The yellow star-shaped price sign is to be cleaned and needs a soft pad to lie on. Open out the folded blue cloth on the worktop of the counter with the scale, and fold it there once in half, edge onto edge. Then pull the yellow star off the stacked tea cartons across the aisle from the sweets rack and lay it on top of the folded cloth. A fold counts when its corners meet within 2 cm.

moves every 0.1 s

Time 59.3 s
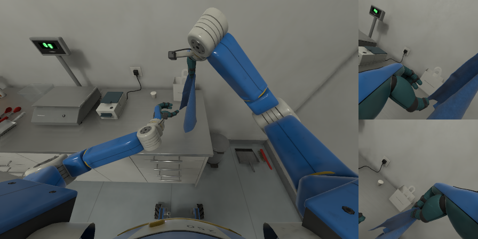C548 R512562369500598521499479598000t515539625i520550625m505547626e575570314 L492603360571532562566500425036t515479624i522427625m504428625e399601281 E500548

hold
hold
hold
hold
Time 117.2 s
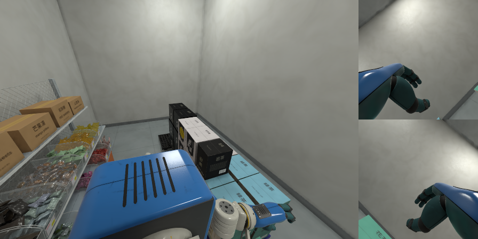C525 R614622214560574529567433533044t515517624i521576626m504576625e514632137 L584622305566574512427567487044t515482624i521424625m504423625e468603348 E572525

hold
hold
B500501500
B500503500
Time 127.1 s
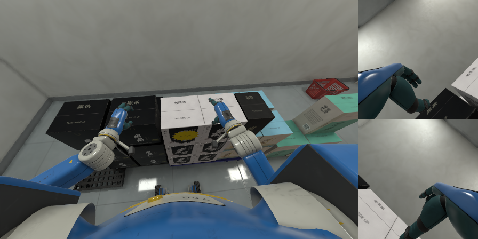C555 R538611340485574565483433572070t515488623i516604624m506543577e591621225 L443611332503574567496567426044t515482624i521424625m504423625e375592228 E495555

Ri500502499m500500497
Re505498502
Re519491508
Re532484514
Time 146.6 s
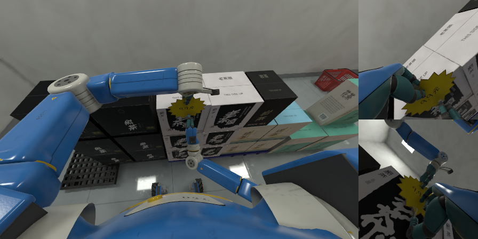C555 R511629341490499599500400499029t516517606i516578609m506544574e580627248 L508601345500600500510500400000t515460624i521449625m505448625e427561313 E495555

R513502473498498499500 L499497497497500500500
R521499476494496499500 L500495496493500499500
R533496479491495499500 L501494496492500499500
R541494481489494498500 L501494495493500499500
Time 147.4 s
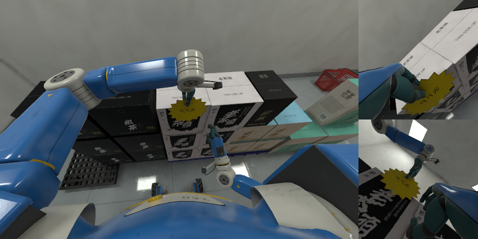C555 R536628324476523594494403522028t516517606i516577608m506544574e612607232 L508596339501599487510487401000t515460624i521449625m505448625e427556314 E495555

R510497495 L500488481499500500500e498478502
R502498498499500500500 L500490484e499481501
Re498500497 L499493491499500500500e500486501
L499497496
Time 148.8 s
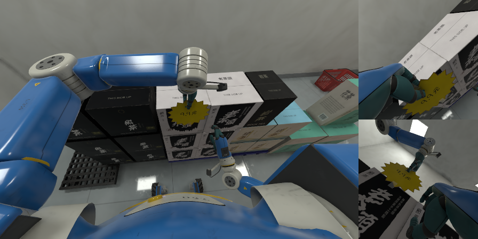C555 R538628323475526593493403525028t516517606i516577608m506544574e614604230 L509593333501599486510486401000t515460624i521449625m504448625e427548315 E495555

R499493499e500495500 L499493499e499494500
R500487499e500489500 L499487499e499488500
R500482499e500483500 L499481499e500483500
R499477498e500480500 L499477498e500480500
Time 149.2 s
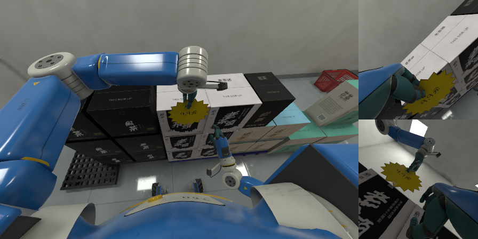C555 R539628323475526593493403525028t516517606i516577608m506544574e615604230 L509592333501599486510486401000t515460624i521449625m504448625e427548315 E495555

R499472499e501477500 L499472499e500477500
R499473499e501477501 L499473499e500477500
R499476499e500478501 L499476499e500478500
R499478499e500479501 L499479499e500479500
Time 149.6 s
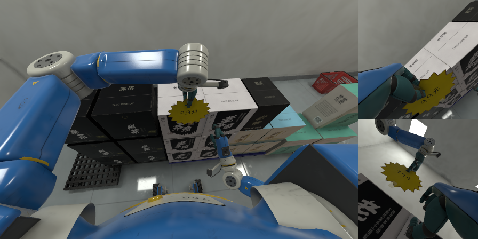C555 R538626323475526593493403525028t516517606i516577608m506544574e615603230 L509591333501599486510486401000t515460624i521449625m504448625e427547315 E495555

R499478499e500480501 L499478499e500479500
R499479499e500481501 L499479499e500480500
R499479499e500481500 L499479499e500481500
R499479499e499481500 L499479499e500481500
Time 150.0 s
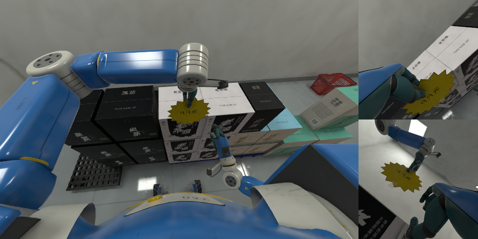C555 R538626323475526593493403525028t516517606i516577608m506544574e615603230 L509591333501599486510486401000t515460624i521449625m504448625e427547315 E495555

R499479499e499480500 L499479499e500480500
R500478499e500479501 L499478498e500479500
R500478499e500480501 L499479498e500480500
R499479499e500481501 L499479499e500481500
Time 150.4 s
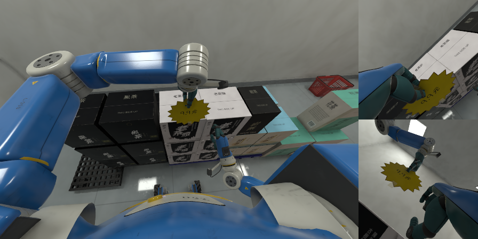C555 R539626323475526593493403525028t516517606i516577608m506544574e615603230 L509591332501599486510486401000t515460624i521449625m504448625e427547315 E495555

R499479499e499481501 L499479499e500481500
R499480499e499481501 L499480499e500481500
R499480499e499481500 L499480499e500481500
R499480499e499480501 L499480499e500481500
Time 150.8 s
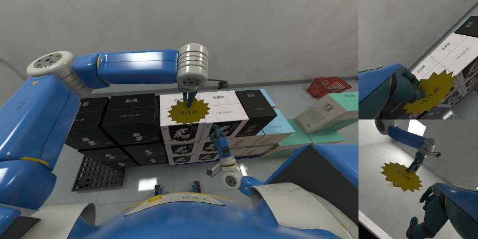C555 R539626323475526593493403525028t516517606i516577608m506544574e615603230 L509591333501599486510486401000t515460624i521449625m504448625e427547315 E495555

R499483499e498481501 L499483498e500482500
R499489499e498487501 L499489498e500488500
Le500495500
R499498499
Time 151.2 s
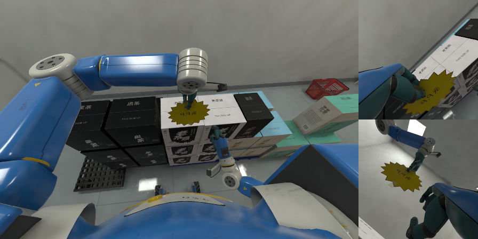C555 R539629323475526593493403525028t516517606i516577608m506544574e614604230 L509593333501599486510486401000t515460624i521449625m504448625e427549315 E495555

hold
hold
hold
E497500
E481494
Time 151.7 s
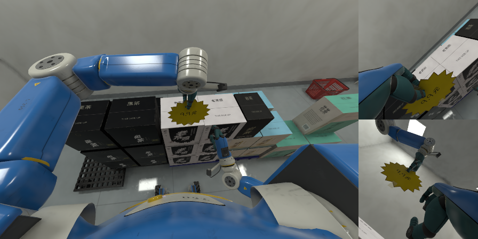C555 R538628323475526593493403525028t516517606i516577608m506544574e614604231 L509593333501599486510486401000t515460624i521449625m504448625e427548315 E495555

L499498499 E454484
E421472
E390461
E367453
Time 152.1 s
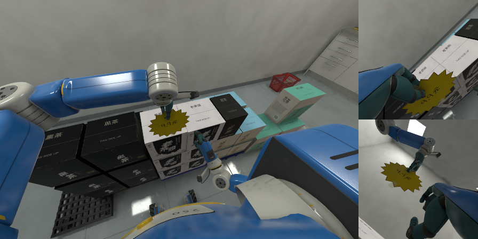C550 R512630329450526583487403522028t516517606i516577608m506544574e610606261 L481595330505599487537486408000t515460624i521449625m504448625e407550290 E479549

E356449
E357450
E370454
E394463
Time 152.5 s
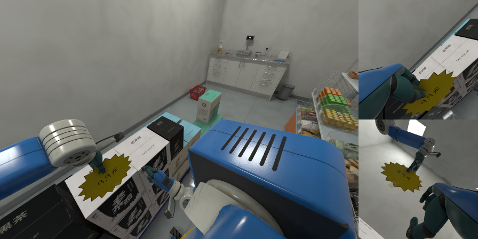C537 R454634316412526539476403510028t516517606i516577608m506544574e573610316 L427599299512599492583486445000t515460624i521449625m504448625e390555224 E444537

E429475
hold
hold
hold
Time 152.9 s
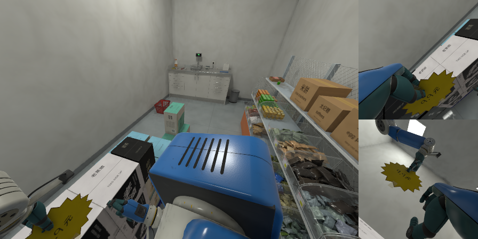C533 R434636301405526517475403504028t516517606i516577608m506544574e550612330 L413601279513599495593486467000t515460624i520449625m504448625e394556197 E430532

hold
hold
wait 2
B500499500
B500497500
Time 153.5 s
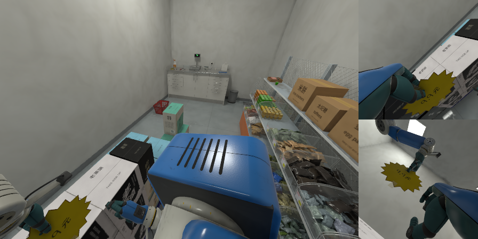C532 R434636301405526516475403504028t516517606i516577608m506544574e550612331 L412601278513599495593486467000t515460624i521449625m504448625e394556196 E430532

B500493500
B500489500
B500486500
L502499502500500500500 B500482500
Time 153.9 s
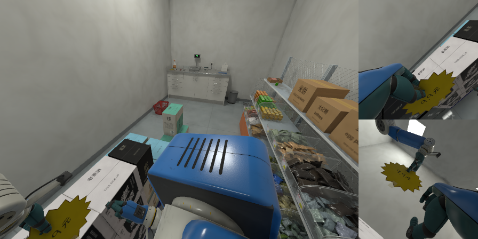C532 R434636301405526516475403504028t516517606i516577608m506544574e550612331 L413601278513599495593486467000t515460624i521449625m504448625e394556196 E430532

L502499502 B500479500
B501475500
B501472501
B500468501
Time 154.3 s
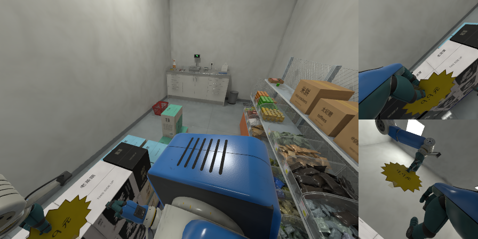C532 R434636301405526516475403504028t516517606i516577608m506544574e550612330 L413601279513599496593486467000t515460624i521449625m504448625e394557196 E430532

B500465500
B500461500
B501458500
B501455500
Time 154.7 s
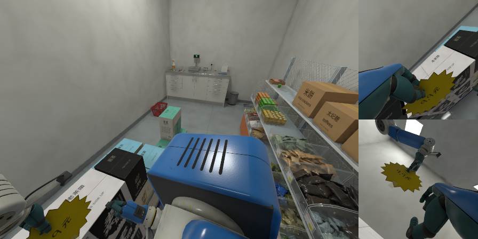C532 R434636301405526516475403504028t516517606i516577608m506544574e549612330 L413601279513599496593486467000t515460624i520449625m504448625e393557195 E430532

B500453500
B500450501
B501448501
B501444500
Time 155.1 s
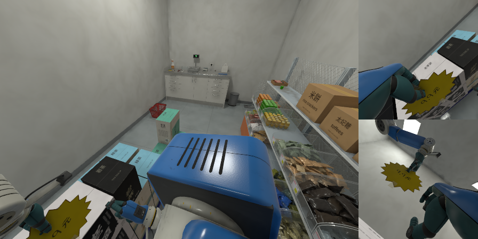C532 R434636301405526516475403504028t516517606i516577608m506544574e549612329 L413601279513599496593486467000t515460624i521449625m504448625e393557194 E430532

B500442500
B500440501
B501437501
B501436500
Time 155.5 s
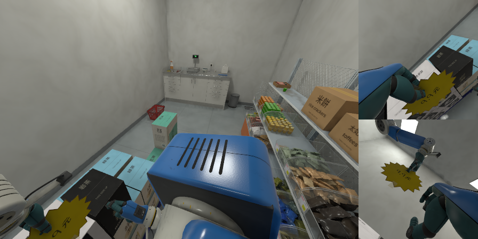C532 R434636301405526516475403504028t516517606i516577608m506544574e549612328 L413601278513599495593486467000t515460624i521449625m504448625e393557194 E430532

B501433500
B501431501
B501429501
B500429500
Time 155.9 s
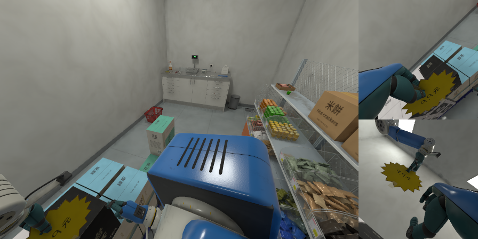C532 R434636301405526516475403504028t516517606i516577608m506544574e549612328 L413601278513599495593486467000t515460624i521449625m504448625e393557193 E430532

B500428500
B501427501
B501425501
B501425500
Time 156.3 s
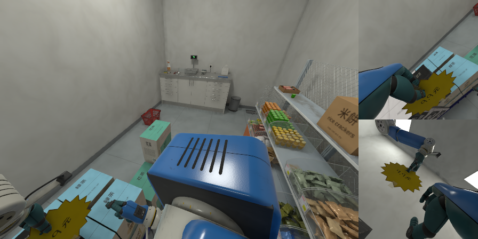C532 R434636301405526516475403504028t516517606i516577608m506544574e548612327 L413601278513599495593486467000t515460624i521449625m504448625e393557193 E430532

B501424500
B501424501
B501423501
B501423500
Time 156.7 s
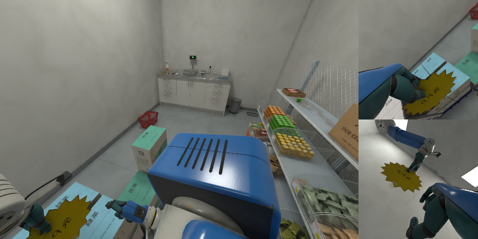C532 R434636301405526516475403504028t516517606i516577608m506544574e548612327 L413601278513599495593486467000t515460624i521449625m504448625e393557192 E430532

B500423500
B500423501
B501424501
B501424501
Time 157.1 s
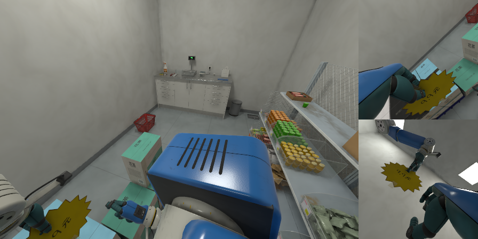C532 R434636301405526516475403504028t516517606i516577608m506544574e548612327 L412601278513599495593486467000t515460624i521449625m504448625e393557193 E430532

B501425500
B501425500
B501427501
B501429501
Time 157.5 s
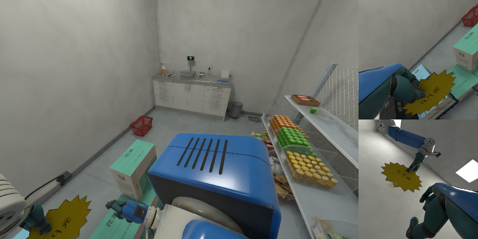C533 R434636301405526516475403504028t516517606i516577608m506544574e548612327 L412601278513599495593486467000t515460624i521449625m504448625e393556192 E430532

B501430500
B500432500
B500434501
B501435501
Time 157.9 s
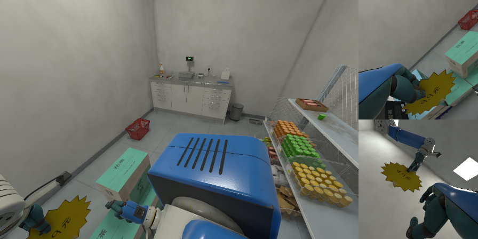C533 R434636301405526516475403504028t516517606i516577608m506544574e548612327 L412601278513599495593486467000t515460624i521449625m504448625e393557192 E430532

B501437500
B501439500
B501442500
B500444501
